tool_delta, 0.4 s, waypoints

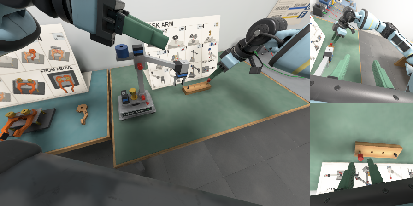R 290 308 417, -21 94 27, -79 0 -62, 30. L 6 79 225, 92 39 4, 11 -16 -98, 53. Base. Head 11 52. Camera 400, 0 79 62, 100 0 0

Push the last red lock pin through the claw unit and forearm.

R501499535500500500500 L500500500500500500500 E499500
